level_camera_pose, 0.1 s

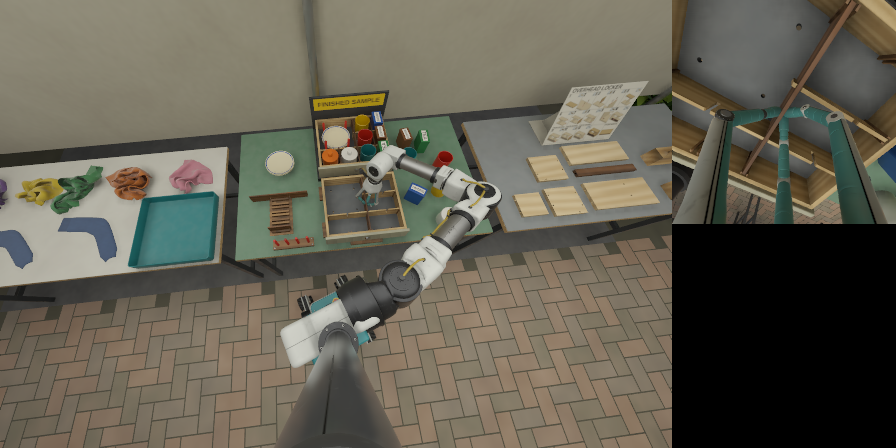R 149 1015 505, -4 100 -4, 99 5 12, 1, tips 0 -11 198, 5 2 197, -4 2 198. Base. Camera 1081, -1 93 36, 100 1 0
R537754376496600496599505512001t500500500i500500500m500500500 B500500500

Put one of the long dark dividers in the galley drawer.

R537754376495600496599505512001t500499500i501500501m499500501
